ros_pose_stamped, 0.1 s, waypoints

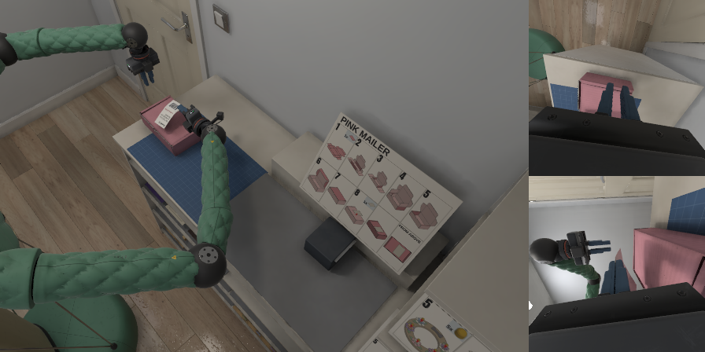R 852 69 139, 4 99 -12, 17 -12 -98, 0. L 841 264 152, 0 0 -100, 100 -2 0, 14. Base. Camera 364 -914 1253, 38 41 -83, 73 -68 0
right_pose: {position: {x: 0.8519, y: 0.0686, z: 0.1394}, orientation: {x: -0.747, y: -0.051, z: -0.069, w: 0.660}}
right_gripper: {position: 0.0000}
left_pose: {position: {x: 0.8406, y: 0.2638, z: 0.1518}, orientation: {x: -0.715, y: -0.699, z: 0.001, w: 0.000}}
left_gripper: {position: 0.0140}
base: {forward: 0.0000, left: 0.0000, turn_left: 0.000}

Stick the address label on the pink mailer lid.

right_pose: {position: {x: 0.8519, y: 0.0661, z: 0.1387}, orientation: {x: -0.746, y: -0.048, z: -0.072, w: 0.660}}
right_gripper: {position: 0.0002}
left_pose: {position: {x: 0.8409, y: 0.2641, z: 0.1516}, orientation: {x: -0.714, y: -0.700, z: -0.002, w: -0.002}}
left_gripper: {position: 0.0132}
base: {forward: 0.0000, left: -0.0001, turn_left: -0.001}
